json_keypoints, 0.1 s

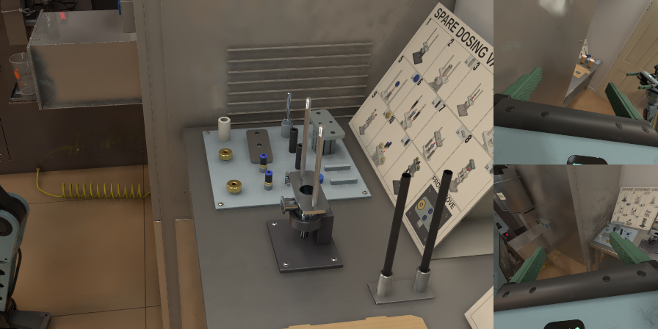R 298 -339 406, 51 83 -24, 86 -51 5, 110. L 332 211 547, 70 -70 -14, -70 -71 7, 110. Base. Camera 852 -1036 646, -10 82 -56, 99 13 2
{"right": {"points": [237.3, -438.1, 434.8, 242.7, -305.5, 403.0, 354.1, -372.2, 409.3]}, "left": {"points": [247.8, 295.2, 563.1, 286.9, 165.0, 550.9, 377.4, 257.9, 542.2]}, "base": [0.0, 0.0, 0.000]}

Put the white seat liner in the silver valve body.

{"right": {"points": [237.3, -438.1, 434.8, 259.9, -315.7, 403.9, 337.0, -362.0, 408.4]}}
